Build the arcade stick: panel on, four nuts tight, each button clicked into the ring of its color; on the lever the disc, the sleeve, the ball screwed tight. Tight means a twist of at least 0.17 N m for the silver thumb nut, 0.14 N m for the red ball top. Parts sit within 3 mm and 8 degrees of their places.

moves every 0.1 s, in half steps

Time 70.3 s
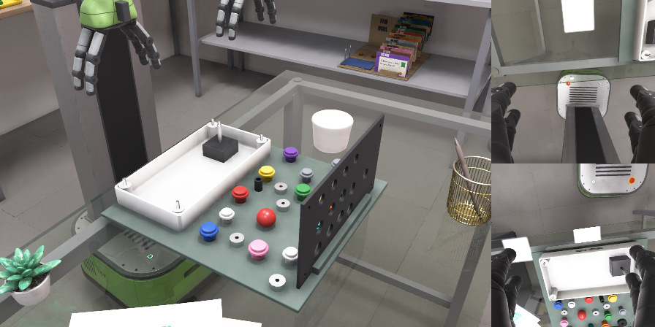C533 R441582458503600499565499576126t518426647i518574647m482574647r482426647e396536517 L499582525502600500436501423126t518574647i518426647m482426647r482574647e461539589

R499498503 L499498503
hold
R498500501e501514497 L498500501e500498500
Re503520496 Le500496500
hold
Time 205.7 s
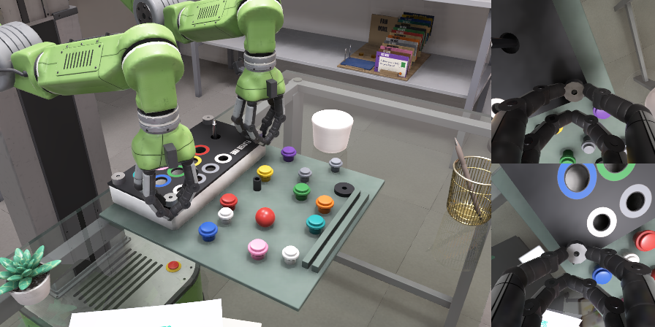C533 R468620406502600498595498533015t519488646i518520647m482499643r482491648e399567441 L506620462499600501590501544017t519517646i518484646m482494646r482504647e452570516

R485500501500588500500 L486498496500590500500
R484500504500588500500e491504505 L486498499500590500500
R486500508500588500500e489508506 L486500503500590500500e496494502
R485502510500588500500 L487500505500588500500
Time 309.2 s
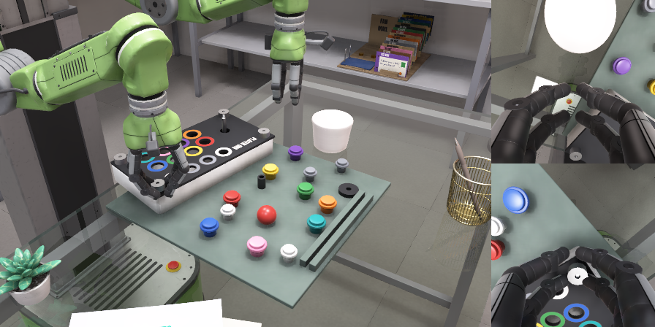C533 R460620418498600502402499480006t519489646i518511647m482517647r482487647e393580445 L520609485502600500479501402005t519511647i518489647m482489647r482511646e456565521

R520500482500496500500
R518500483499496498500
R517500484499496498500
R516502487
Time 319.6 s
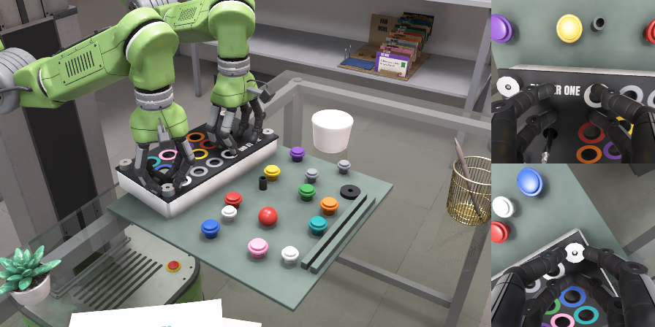C533 R462619422499600501403499475016t518486648i518518648m482508647r482494647e393580446 L493620457502600499435500424040t519528647i518472646m482472646r482528646e447571517

R510504502503568501500t500517493i500475490m500482491r500518490
R512504501502572499500t500520491i500471486m500478488r500522487
R511506499500574500500
R512504496500574500500i500472487
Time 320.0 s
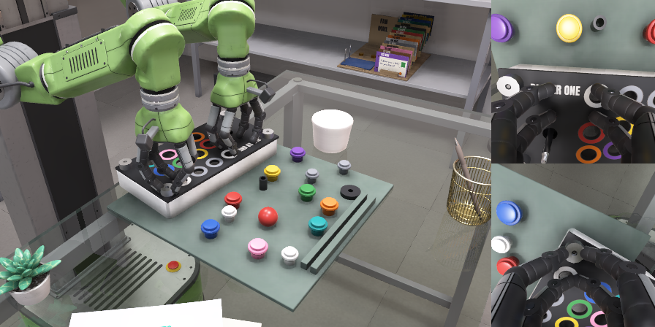C533 R464620423500600502404499528011t518488647i518515647m482505645r482497645e395577446 L493620457502600499435500424040t519528647i518472646m482472646r482528646e447571517

R512502496500574500500r500520489
R509500495502574499500
R508500494502574499500
R507500492500574500500
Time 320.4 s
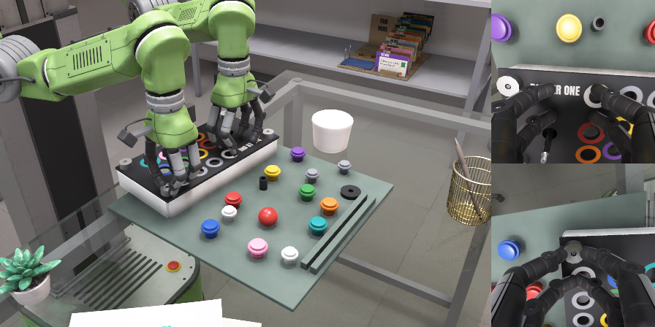C533 R466620422501600503434498575011t518488648i518515647m482507646r482499644e396574445 L493620457502600499435501424040t519528647i518472646m482472646r482528646e447571517

R504500491499574498500e505496497
R504500491499574498500
R504500491500574500500
R502500490500574500500
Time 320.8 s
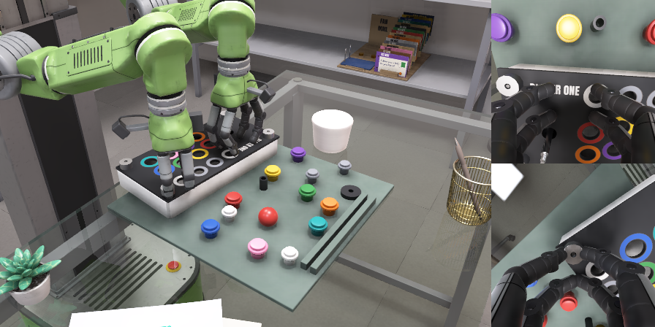C533 R468620420502600501485499599010t518488648i518514647m482507646r482499644e397572444 L493620457502600499435501424040t519527647i518472646m482472646r482528646e447571517

R500500491500574500500
R500500491500574500500
R498500492500574500500
R496500493500574500500
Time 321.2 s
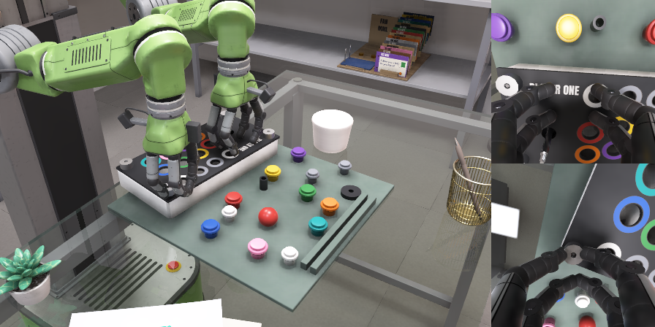C533 R468620418502600500539499592010t518488648i518514647m482507646r482499644e397569444 L493620457502600499435501424040t519528647i518472646m482472646r482528646e447571517

R494500492500574500500
R494500492499574498500
R493500495499574498500e494506501 Le499504503
R491500496500576500500e494508501
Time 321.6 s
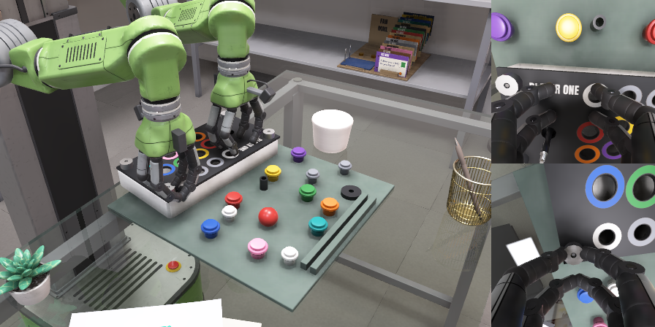C533 R467620416502600498582499557010t518488648i518514647m482507646r482499644e396567444 L493620457502600499435500424040t519528647i518472646m482472646r482528646e447571517

R489500497502576499500e492504502
R488500499502574499500e490500503
R488500502500574500500e488500504
R489500501498574501500e490502503
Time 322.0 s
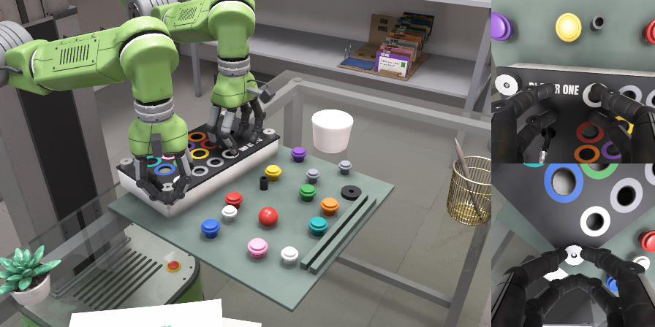C533 R465620415501600498600499503011t518488648i518515647m482507646r482499644e394568444 L493620457502600499435501424040t519528647i518472646m482472646r482528646e447571517

R490502503500574500500e490504503
R491502505500574500500e490504503
R492502506500574500500e489502506
R493502508500572500500e491504505
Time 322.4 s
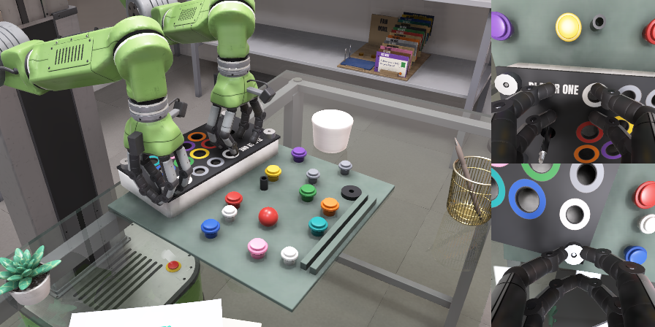C533 R463620415500600498586499449011t518488648i518515647m482507646r482499644e392568445 L493620457502600499435501424040t519527647i518472646m482472646r482528646e447571517

R493500508500572500500e491500505
R493500508500574500500e491504505
R494500510500574500500e493502504
R494500510500574500500e493504504
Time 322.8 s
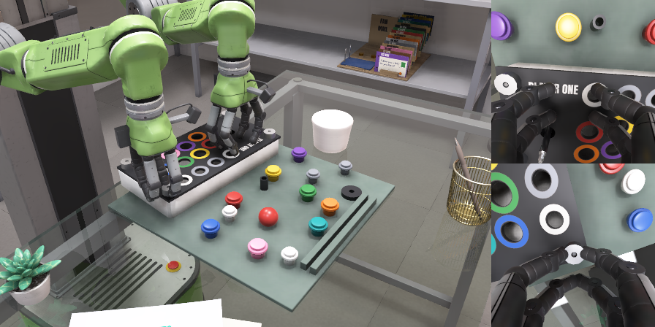C533 R461620416499600498546499411011t518488648i518515648m482507646r482499644e390569446 L493620457502600499435501424040t519528647i518472646m482472646r482528646e447571517

R497500511500574500500e495500503
R497500511501574502500e496500502
R499500512501574502500e498500501
R501500511500574500500e498498501
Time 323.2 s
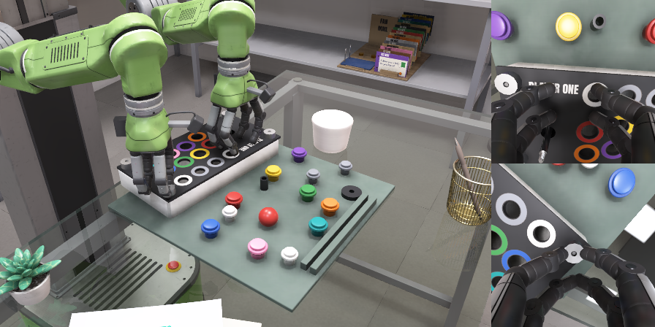C533 R460620418497600500491499400011t518488648i518515648m482507646r482499644e389569447 L493620457502600499435500424040t519528647i518472646m482472646r482528646e447571517

R503500510500572500500e498500501
R504500507500568500500t500515493i500479491m500484492r500511494
R502500504500542500500t500506497i500492497m500496497r500500499
R500500500500514500500t500500499i500500499m500503500r500493502
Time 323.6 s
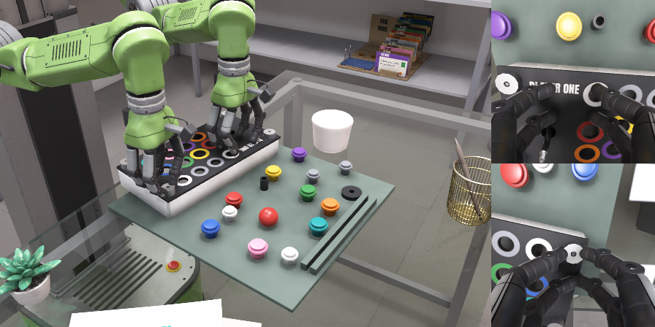C533 R460619420498600501448499415012t518487648i518515648m482508647r482499644e389568447 L493620457502600499435500424040t519528647i518472646m482472646r482528646e447571517

Rt500498499i500503499m500506500r500489502
Rt500494499i500507499m500510500r500486502
Rt500491499i500509499m500513500r500484501
Rt500493499i500506500
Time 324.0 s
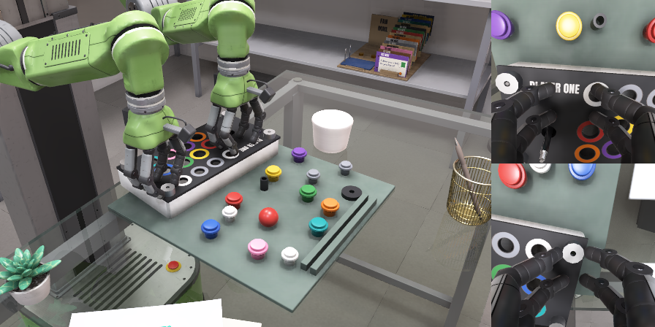C533 R459620420498600501447499415026t518480647i518522647m482517646r482484646e388568447 L493620457502600499435500424040t519528647i518472646m482472646r482528646e447571517

Rt500496500i500502500r500492501
Ri500499500m500503500
hold
hold
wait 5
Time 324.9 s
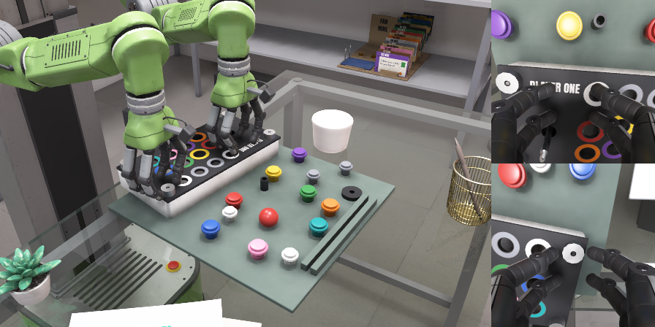C533 R459620419498600501447499415032t518476647i518524647m482523646r482477647e389568447 L493620457502600499435500424040t519528647i518472646m482472646r482528646e447571517

R502498495498452501500
R502498487498404501500
R501498486500388500500
R502496487502388499500
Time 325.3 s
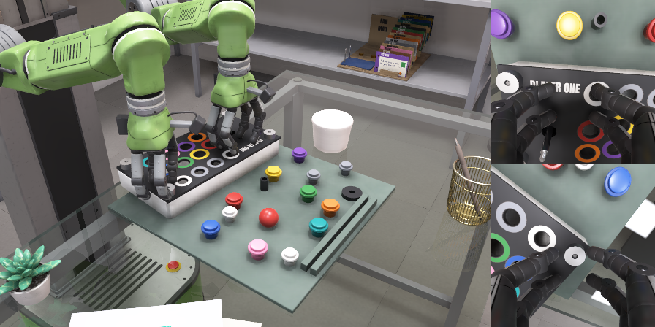C533 R461619417498600499502499400032t518476647i518524647m482523646r482477647e390570447 L493620457502600499435500424040t519528647i518472646m482472646r482528646e447571517

R505498488500388500500
R509500491500386500500
R511500494500386500500
R512500498500386500500
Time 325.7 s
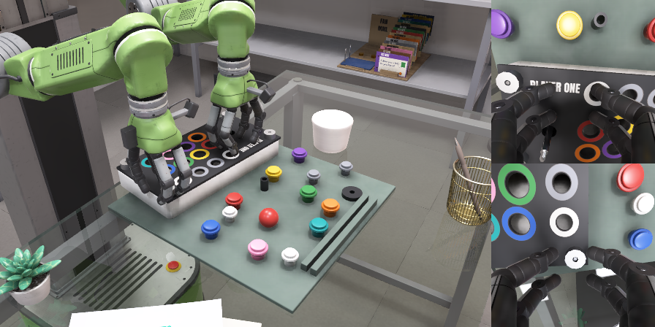C533 R463619416500600498577499436032t518476647i518524647m482523646r482477647e393573445 L493620457502600499435500424040t519528647i518472646m482472646r482528646e447571517

R511500499500386500500
R511500499498386501500
R510500502500386500500
R508500502500386500500
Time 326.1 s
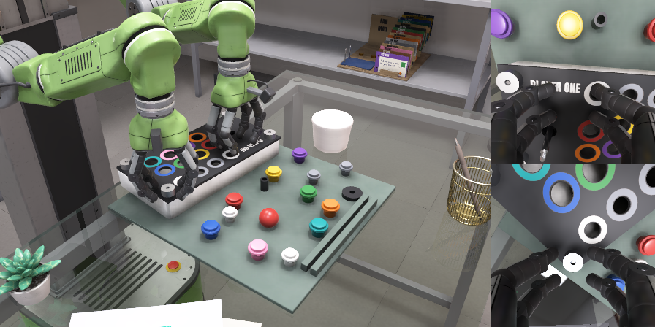C533 R465619417501600498598499518032t518476647i518524647m482523646r482477647e396577444 L493620457502600499435500424040t519528647i518472646m482472646r482528646e447571517

R508500502500386500500e506502499
R507500505500386500500
R506500508500388500500
R505500509500386500500e501502502 Le499508503
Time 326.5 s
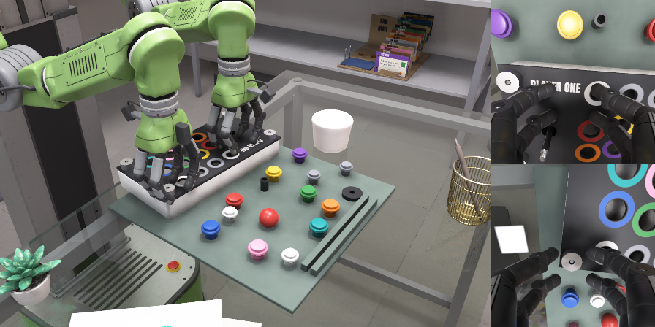C533 R466619419503600500550499587032t518476647i518524647m482523646r482477647e397578444 L493620457502600499435501424040t519528647i518472646m482472646r482528646e447571517

R505500509500386500500e501494502
R501500511500386500500e499500503
R499500512500386500500e497504504
R498500513500386500500e495502503
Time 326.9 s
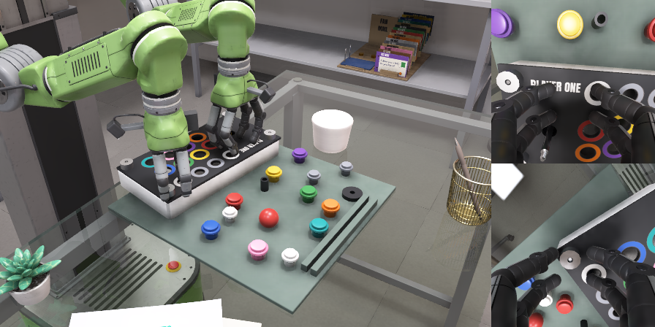C533 R465619421502600502465499594032t518476647i518524647m482523646r482477647e397578444 L493620457502600499435500424040t519528647i518472646m482472646r482528646e447571517

R496500514500386500500e493500504
R496500514500388500500e491500505
R492500511500388500500e488502504
R486502508500386500500e487502505
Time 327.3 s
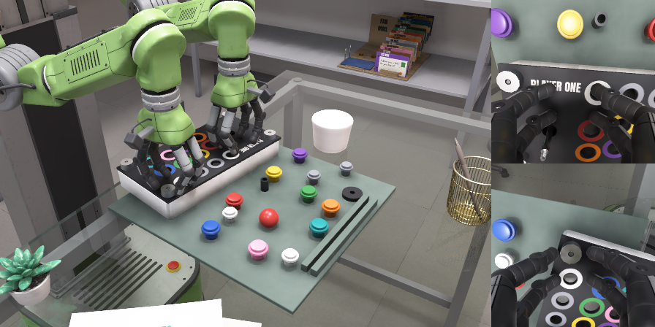C533 R463619422499600502406499535032t518476647i518524647m482523646r482477647e395578445 L493620457502600499435500424040t519528647i518472646m482472646r482528646e447571517

R484502504500386500500e484506504
R485500501500394500500
R490500498500434500500
hold
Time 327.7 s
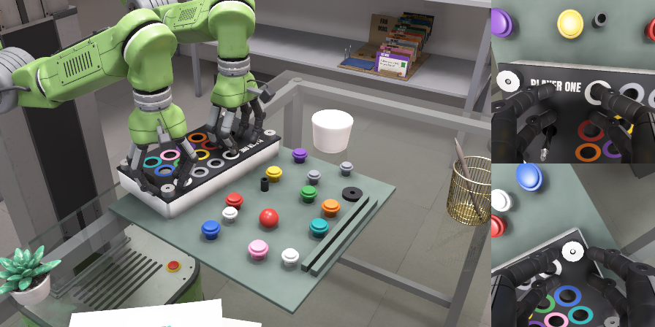C533 R461619422498600502407499464032t518476647i518524647m482523646r482477647e393580446 L493620457502600499435501424040t519528647i518472646m482472646r482528646e447571517

R500500500
R500498500500500500500
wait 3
R501500502
hold
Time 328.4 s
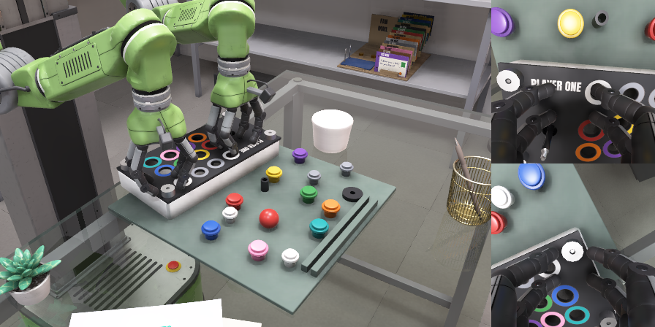C533 R461619422498600502407499463032t518476647i518524647m482523646r482477647e393580446 L493620457502600499435500424040t519528647i518472646m482472646r482528646e447571517

hold
R501502502
R499504503t500503500i500497500m500498500r500504500
Rt500506500i500495500m500495500r500506500
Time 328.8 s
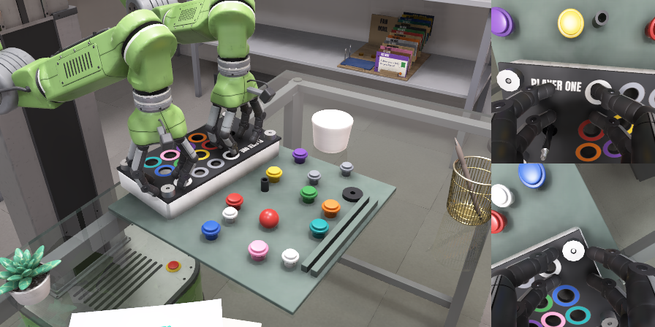C533 R461620422498600502407499463031t518477647i518523647m482523646r482477647e392580446 L493620457502600499435500424040t519528647i518472646m482472646r482528646e447571517

R500502500i500495500
Rt500506500i500495500m500495500r500506500
Rt500505500i500495500m500495500r500506500
Rt500506500i500495500m500495500r500506500
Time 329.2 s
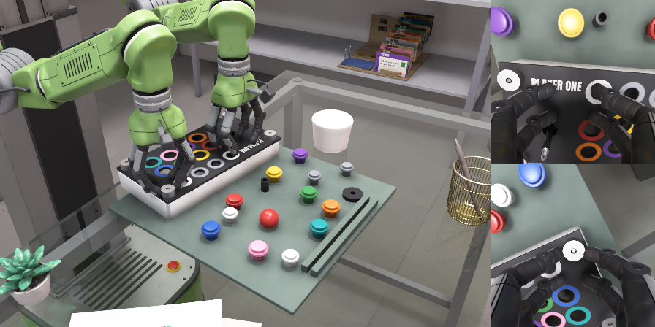C533 R461620422498600502407499463020t518483647i518519647m482517646r482484647e392580446 L493620457502600499435500424040t519528647i518472646m482472646r482528646e447571517

Rt500506499i500494499m500495500r500506499
Rt500507499i500493499m500495500r500506499
R499502498500502500500t500507499m500495500r500505500
R502504499500512500500i500494499m500495500r500504500
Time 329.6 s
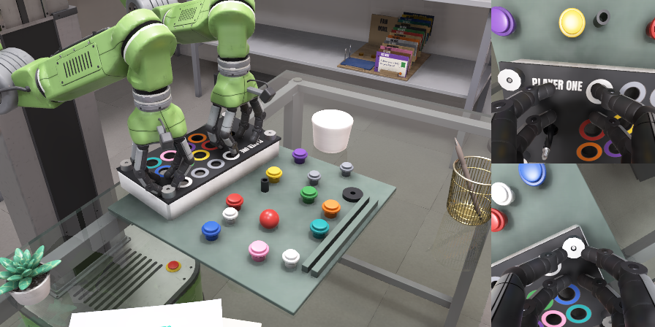C533 R461620422499600501407499464013t518488647i518516647m482512647r482491646e392580446 L493620457502600499435500424040t519528647i518472646m482472646r482528646e447571517

R502506499501524502500t501501499i500493499m500495500r500504500
R504506500501540502500m500495500r500504500
R508504498501556502500i500493499m500495500
R512504496500568500500i500494500
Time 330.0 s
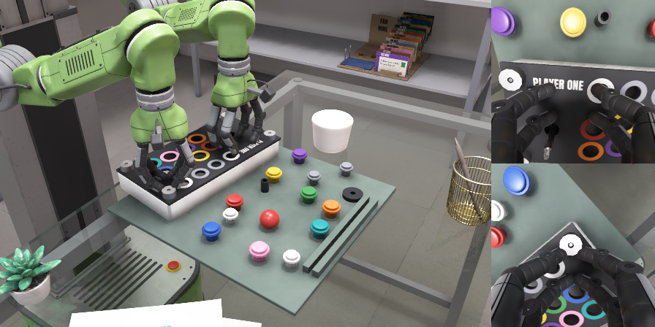C533 R462620423498600502400499492009t518486647i518512647m482507647r482494647e393579446 L493620457502600499435500424040t519528647i518472646m482472646r482528646e447571517

R512504496500574500500t500501500i500494500
R510504493500576500500i500494500
R509504491500576500500t500505498i500494497m500492497r500508497
R508504489500578500500t501513495i500484492m500482491r500518491
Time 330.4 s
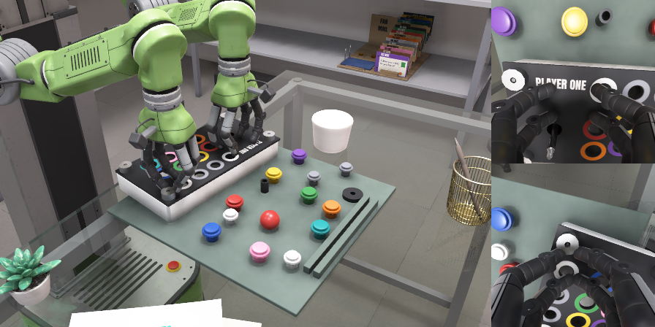C533 R465620423500600502411499546006t517486647i518507647m482506647r482494647e395575446 L493620457502600499435500424039t519528647i518472646m482472646r482529646e447571517

R505504488500578500500t501520491i500476485m500473484r500527484
R502504487500576500500t501520490i500476485m500472482r500528482
R498506483501576502500t501515492i500481489
R498508483503576501500i500481490m500473483r500527483
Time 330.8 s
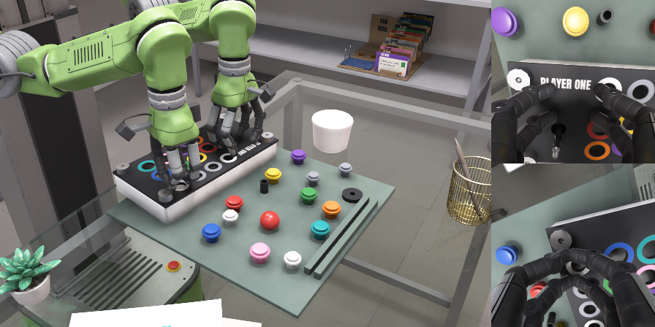C533 R467619423502600502450499587000t517493644i518501642m482504646r482496646e396572445 L493620457502600499435500424042t519531648i518472646m482473646r482530646e447571517

R497512481501578502500
R497514481500578500500r500525485
R495514482500576500500t501499502i500503504m500498499r500497502
R496510484500574500500m500497499e499498498
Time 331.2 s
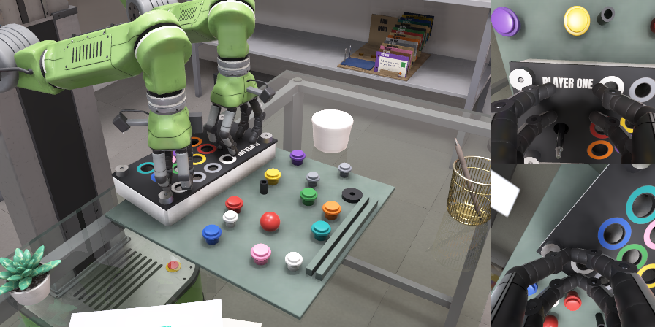C533 R468619421502600500507499600000t518494645i518503643m482507648r482499645e397569444 L493620457502600499435500424040t519529647i518473646m482473646r482529646e447571517

R496506484502574499500t500501502i500502504e499500498
R492504486502576499500t500499501i500499500m500494498r500501500e495492498 Le497506504
R491504487500576500500t500507497i500487494m500484493r500514494
R492504489500576500500t500514492i500476487m500475486r500524487e496500500
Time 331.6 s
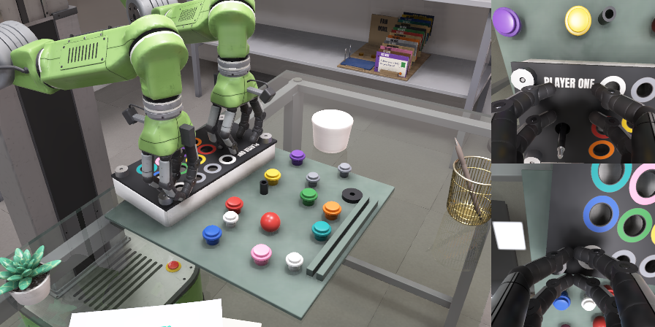C533 R467620418503600499560499580000t519494646i518507646m482505647r482494647e396567444 L493620457502600499435500424040t519528647i518472646m482472646r482528646e447571517

R493504490500576500500t500518489i500473484m500472482r500529482e496506500
R490502494500574500500t500517490i500476486r500528483e494504501
R486502496500574500500i500479488e492502502
R487502498500576500500r500524485e492500502
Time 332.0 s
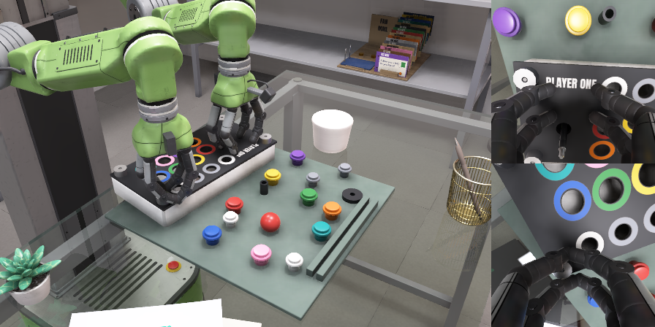C533 R467620415502600498594498535000t519493646i518501643m482508648r482501644e395568444 L493620457502600499435500424040t519528647i518472646m482472646r482528646e447572517

R488502499501570502500t499519490i500480488e494502501
R491504500501542502500r500521487e496506502
R494504501500514500500
hold
